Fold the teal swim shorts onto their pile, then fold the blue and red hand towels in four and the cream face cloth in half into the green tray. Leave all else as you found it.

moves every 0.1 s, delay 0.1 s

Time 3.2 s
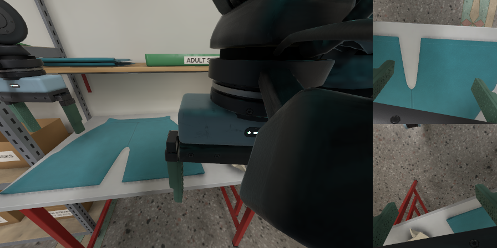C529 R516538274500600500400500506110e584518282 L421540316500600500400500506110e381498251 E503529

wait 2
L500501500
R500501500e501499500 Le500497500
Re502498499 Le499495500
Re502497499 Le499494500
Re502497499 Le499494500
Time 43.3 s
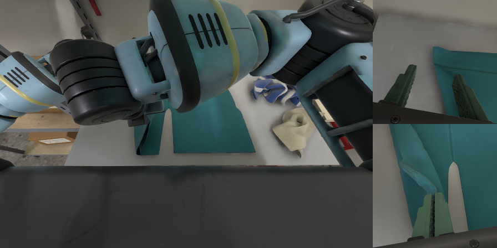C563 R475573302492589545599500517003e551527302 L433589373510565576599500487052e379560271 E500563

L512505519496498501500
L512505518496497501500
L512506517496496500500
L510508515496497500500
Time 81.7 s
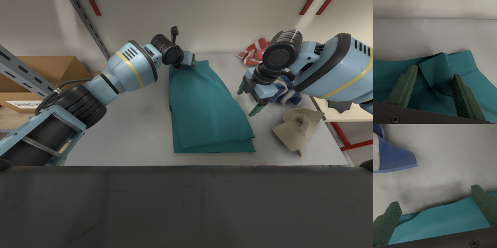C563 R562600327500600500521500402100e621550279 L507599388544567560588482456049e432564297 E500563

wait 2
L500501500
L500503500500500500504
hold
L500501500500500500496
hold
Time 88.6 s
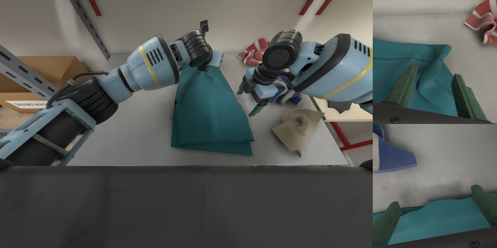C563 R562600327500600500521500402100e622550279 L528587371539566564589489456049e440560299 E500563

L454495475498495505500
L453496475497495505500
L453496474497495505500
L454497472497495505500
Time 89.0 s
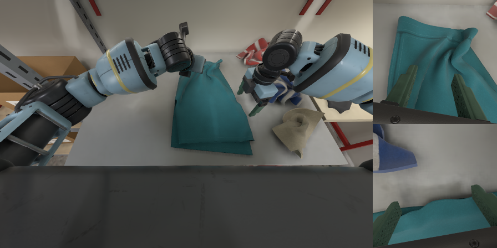C563 R562600327500600500521500402100e622550279 L509585360530570564593494463049e422561297 E500563

L456498472497495505503
L458498472496495505500
L460498472494494504503
L461498471492493502500
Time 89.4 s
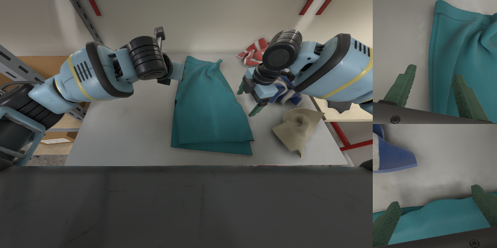C563 R562600327500600500521500402100e622550279 L490584348520575563595499470052e407560292 E500563

L463498472491493502500
L466498473492494502500
L470498474493495502504
L472499475493495502500
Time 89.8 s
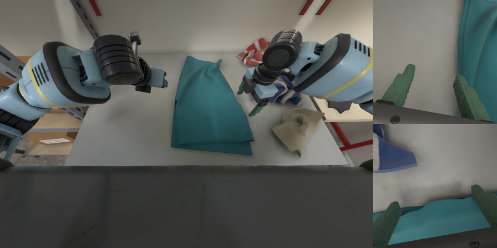C563 R562600327500600500521500402100e622550279 L474583336512582556598499479055e395558286 E500563

L475500478494495502500
L483500485496496501500
L493500494
hold
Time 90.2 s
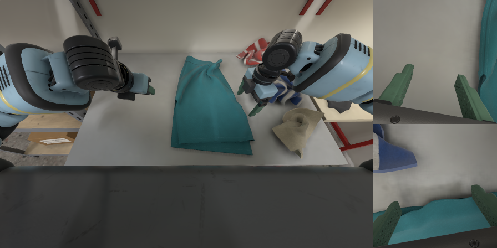C563 R562600327500600500521500402100e622550279 L464583327507586551599500486059e388557281 E500563

hold
hold
R500495494500502503492
R500489488499503507481
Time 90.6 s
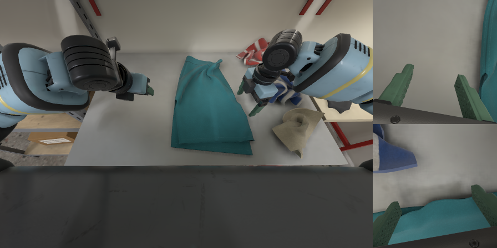C563 R562600327500600500521500402100e621550279 L463583327507586550599500486059e388556281 E500563

R501488484499504510500
R500489482499505511488
R500493478498505512500
R499497476498505513488e522496473
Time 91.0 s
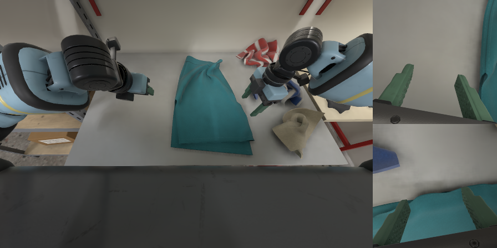C563 R562595320487599499515501401069e628549273 L463583327507586550599500486059e388556281 E500563

R499500473499505513500e521498470
R498501472499505513491e519499469
R497502472498505512500
R497504472498505511492
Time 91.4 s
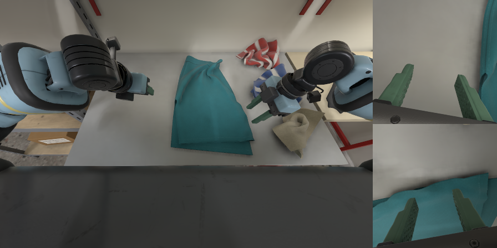C563 R561594309468595499507502400048e637548260 L463583327507586550599500486059e388556281 E500563

R497505474499504510500
R497505478499503509500
R498503487499502505500
R500501496
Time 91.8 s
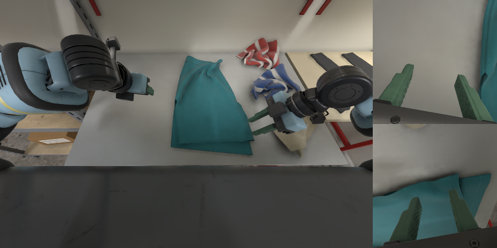C563 R560596298454589500501501400040e643547248 L463583327507586550599500486059e388556281 E500563

hold
hold
R499504500500500500503
R498507500500500500497
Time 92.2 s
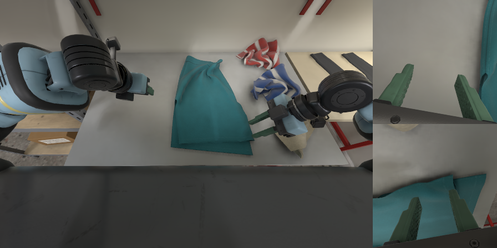C563 R560596297453588500500500400040e643547246 L463583327507586550599500486059e388556281 E500563

R498510500
R498510500
R498509500
R499508501
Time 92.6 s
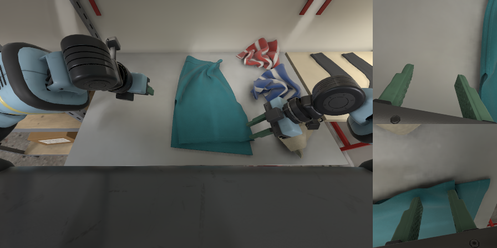C563 R559600297453588500500500400037e643548247 L463583327507586550599500486059e388556281 E500563

R499505501500500500497
R500501500500500500496
R500500500
R500500500500500500503
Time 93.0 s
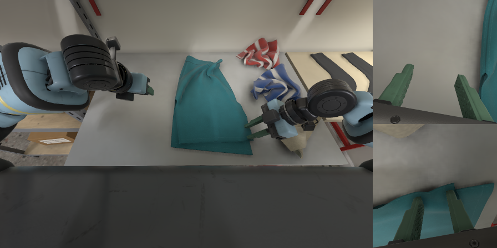C563 R559602297453588500500500400033e643549247 L463583327507586550599500486059e388556281 E500563

hold
R500502500
R500503500
hold
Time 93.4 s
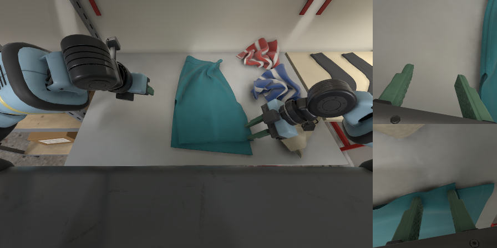C563 R559603297453588500500500400036e643549247 L464583327507586550599500486059e388556281 E500563

hold
hold
R500502499500500500492
R500502498500500500490
R500502497
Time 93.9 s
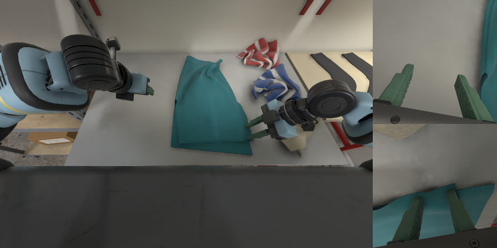C563 R559603297453588500500500400028e643549247 L464583327507586550599500486059e388556281 E500563

R500502497500500500491
R500501496
R500501496499500500497
R500502496
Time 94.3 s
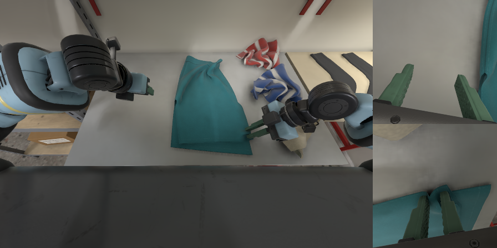C563 R559603295453588500500501400015e643549246 L463583327507586550599500486059e388556281 E500563

R500502497500500500494
R500501497
R500501497500500500497
R500501496
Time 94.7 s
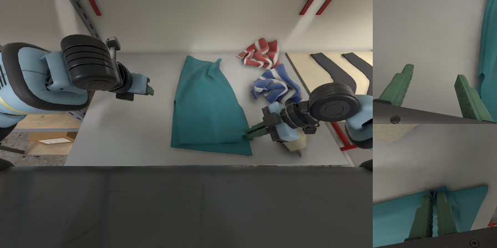C563 R559603294453588501500501400004e643549246 L463583327507586550599500486059e388556281 E500563

R500501496
R500501496
R500501497
hold
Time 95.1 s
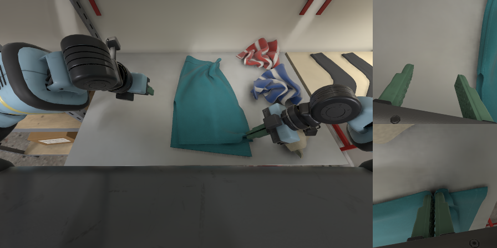C563 R559603293453588501500501400004e644548245 L463583327507586550599500486059e388556281 E500563

hold
hold
R500496499
R500492499
R500489499
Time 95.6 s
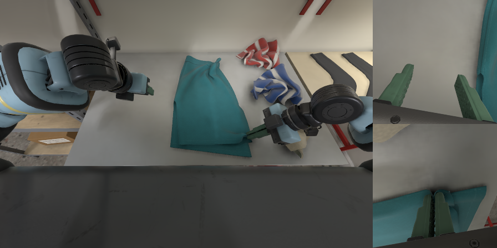C563 R558602293453588500500500400004e644548244 L463583327507586550599500486059e388556281 E500563

R500489498
R499490498
R498492498
R496493495
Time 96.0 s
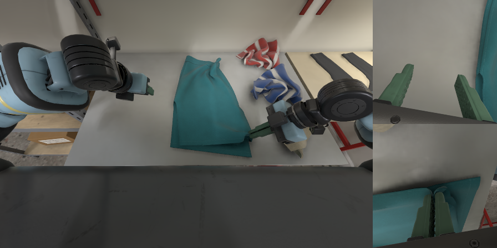C563 R558597292453588500500500400004e644547244 L463583327507586550599500486059e388556281 E500563

R493495492
R492497490
R492499490
R494502492
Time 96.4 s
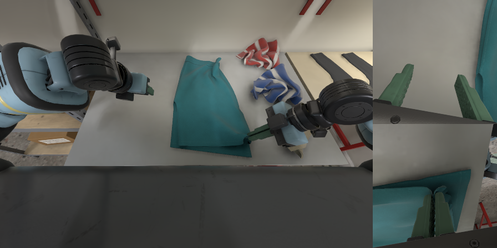C563 R555595289453588500500501400004e644546244 L463583327507586550599500486059e388556281 E500563

R495506494
R497508496
R498509497
R499506498
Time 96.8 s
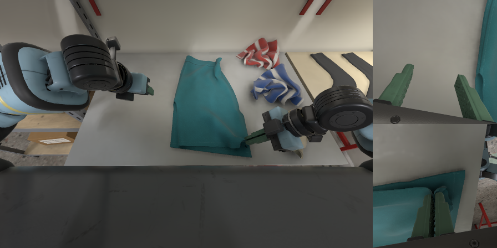C563 R554598286453588500500500400004e644547245 L463583327507586550599500486059e388556281 E500563

hold
hold
hold
R506503498
R510505497500500500540
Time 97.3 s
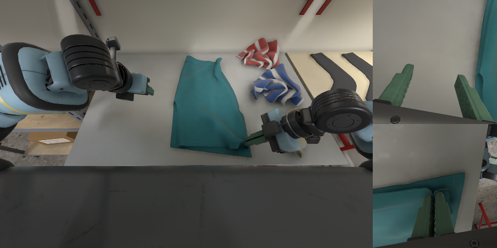C563 R554599286453588500500500400004e644548244 L463583327507586550599500486059e388556281 E500563

R510502495500500500540
R508496494500500500540
R508488497500500500531
R509482502500499499519
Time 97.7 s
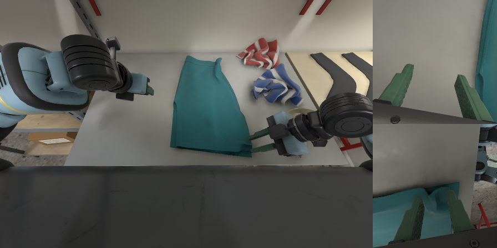C563 R558599284453588500500500400040e646545240 L463583327507586550599500486059e388556281 E500563

R508482506500495497500
R507486508501491495500
R506490510502488493500e495501518
R506491512502487492504e494500522
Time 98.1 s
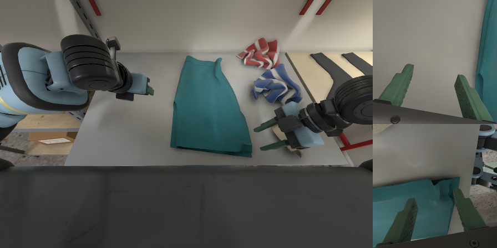C563 R561592286458591497509501400052e646543240 L463583327507586550599500486059e388556281 E500563

R506491516502487492500e491504525
R505492518502487492500e490504526
R504494520502487492500e488505527
R504495522502488493503e487504526
